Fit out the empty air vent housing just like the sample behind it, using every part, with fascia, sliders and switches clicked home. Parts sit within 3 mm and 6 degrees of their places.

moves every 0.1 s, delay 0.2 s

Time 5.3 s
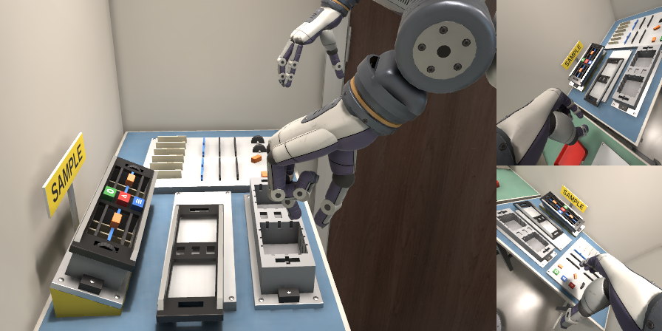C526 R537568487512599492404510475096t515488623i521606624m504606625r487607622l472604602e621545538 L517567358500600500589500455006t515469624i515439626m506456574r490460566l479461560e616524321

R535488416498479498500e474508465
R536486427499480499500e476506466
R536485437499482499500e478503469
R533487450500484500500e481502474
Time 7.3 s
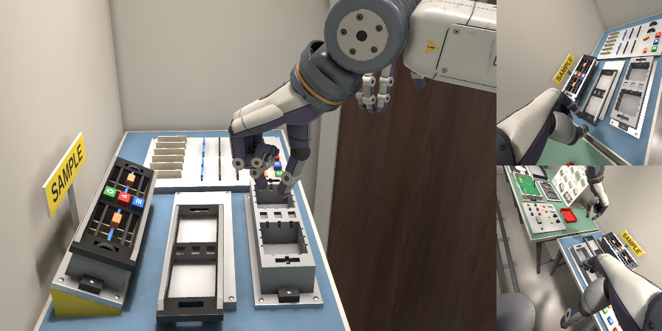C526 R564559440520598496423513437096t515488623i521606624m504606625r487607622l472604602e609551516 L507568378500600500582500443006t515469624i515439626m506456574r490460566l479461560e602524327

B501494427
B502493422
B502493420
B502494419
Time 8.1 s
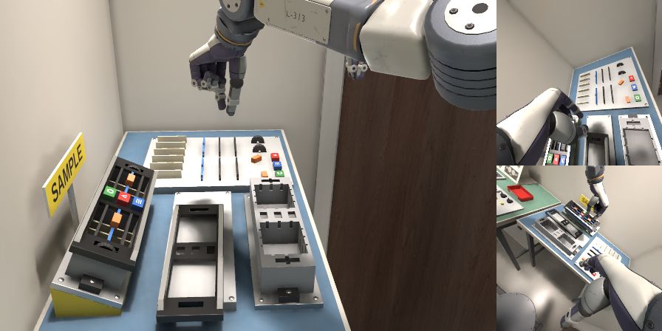C526 R570559482516598487404513477096t515488623i521606624m504606625r487607622l472604602e643551531 L492567451500600500550500413006t515469624i515439626m506456574r490460566l479461560e556524363

B503496426
B503497430
B503497436
B503498442
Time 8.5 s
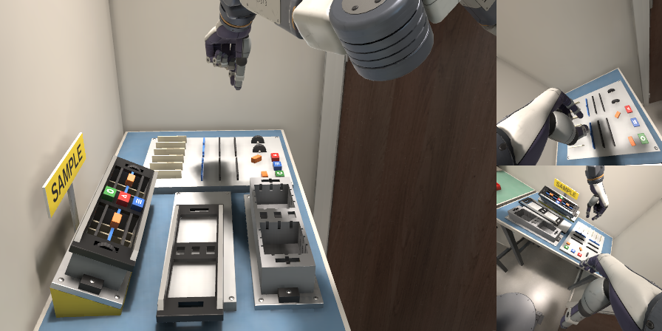C526 R579559501513598484401513499096t515488623i521606624m504606625r487607622l472604602e662551532 L496567488500600500529499404006t515469624i515439626m506456574r490460566l479461560e539524388

B502499450
B501499459
B501499469
B501499479
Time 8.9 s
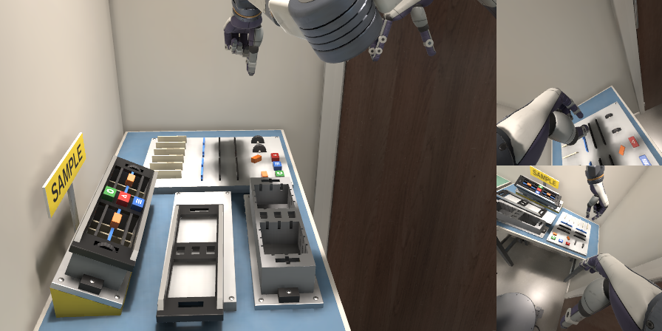C526 R588559513510598482402513515096t515488623i521606624m504606625r487607622l472604602e676551530 L504568513500600500513500401006t515469624i515439626m506456574r490460566l479461560e529524409

B501499488
hold
hold
hold
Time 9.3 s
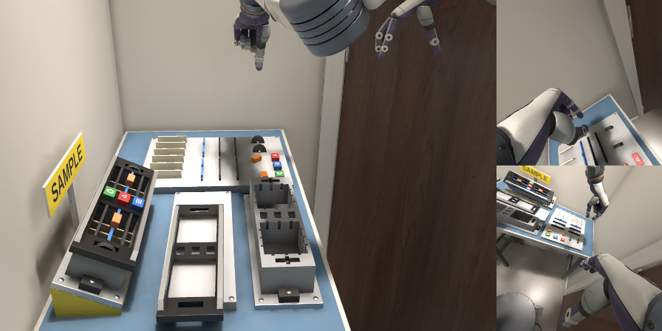C526 R592559516509598481403513521096t515488623i521606624m504606625r487607622l472604602e681551528 L508567522500600500507500400006t515469624i515439626m506456574r490460566l479461560e527524418

hold
hold
hold
hold
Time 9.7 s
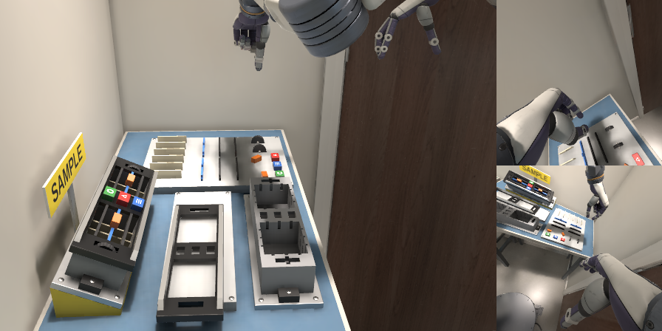C526 R591559516510598482403513521096t515488623i521606624m504606625r487607622l472604602e681551528 L507567521500600500507500400006t515469624i515439626m506456574r490460566l479461560e527524418

hold
hold
R500501500 L500501500
R500507500e500507500 L500507500e500507500
R500515500e500515500 L500515500e500515500
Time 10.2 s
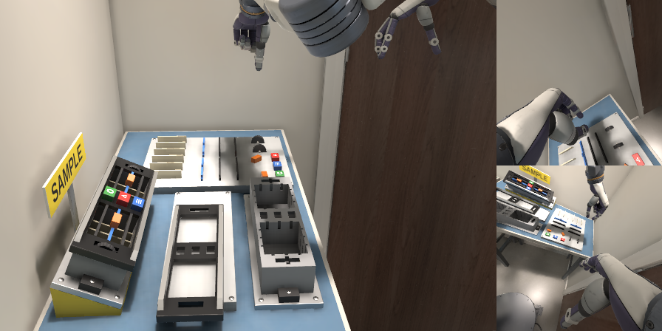C526 R591559516510598482403513521096t515488623i521606624m504606625r487607622l472604602e681551528 L507567521500600500507500400006t515469624i515439626m506456574r490460566l479461560e527524418

R500523500e501522500 L500523500e500522500
R500528500e503523499 L500527500e501524500
R500528500e503523499 L500528500e501524500
R500523500e501522499 L500524500e501523500
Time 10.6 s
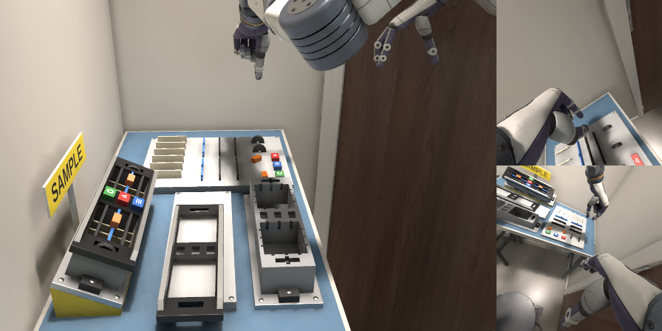C526 R591566516509598482403513521096t515488623i521606624m504606625r487607622l472604602e681555528 L507574521500600500507500400006t515469624i515439626m506456574r490460566l479461560e527529418

R500522500e500522500 L500522500e500522500
R500522500e500522500 L500522500e500522500
R500521500e500522500 L500521500e499522500
R500521500e499522500 L500521500e500522500
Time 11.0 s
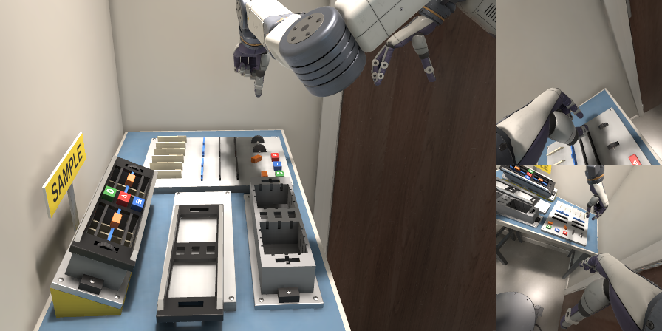C526 R591576516509598482403513521096t515488623i521606624m504606625r487607622l472604602e682564528 L508584521500600500507500400006t515469624i515439626m506456574r490460566l479461560e527539418

R500518500e498522501 L500518500e499521500
R500513500e496519501 L500512500e498517500
R500504500
hold
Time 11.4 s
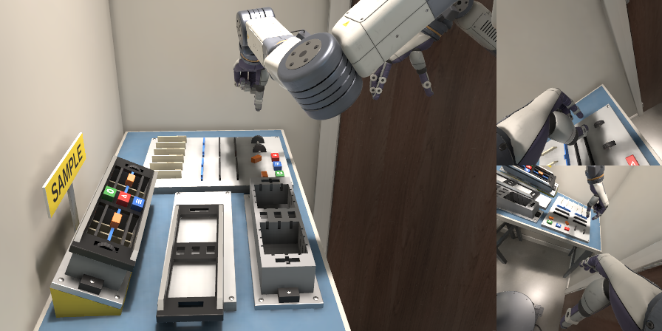C526 R591584516510598482403513521096t515488623i521606624m504606625r487607622l472604602e682573528 L508592521500600500507500400006t515469624i515439626m506456574r490460566l479461560e527547418

hold
hold
hold
L500511502
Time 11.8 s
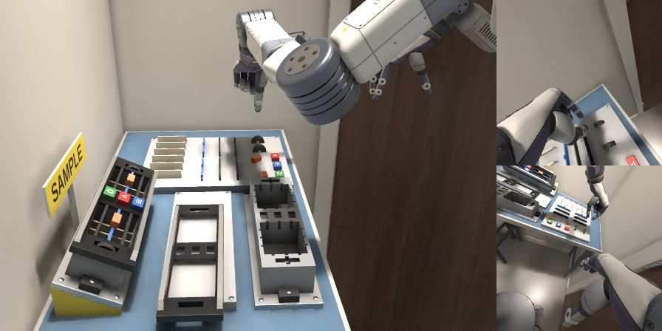C526 R591584516509598482403513521096t515488623i521606624m504606625r487607622l472604602e681576528 L507592521500600500507500400006t515469624i515439626m506456574r490460566l479461560e527549418

L501522503500501500500
L502533505
L502536505500501501500
L502534505500501501500
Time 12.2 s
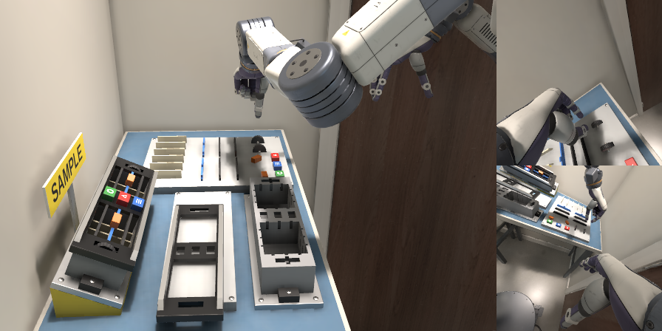C526 R591584516510598482403513521096t515488623i521606624m504606625r487607622l472604602e681576528 L508598522500600500506500400006t515469624i515439626m506456574r490460566l479461560e528551419

L501528504
L500522502500501500500
L500518500
L500510500
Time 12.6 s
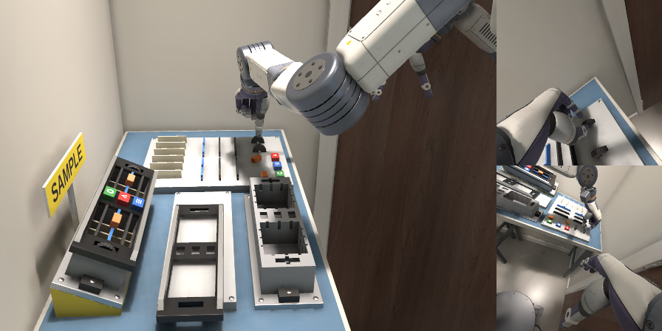C526 R591584516510598482403513521096t515488623i521606624m504606625r487607622l472604602e681576528 L508610524500600500505500400006t515469624i515439626m506456574r490460566l479461560e531555422

hold
hold
Lt500494500i501506500
hold
Lt500494500i501507500
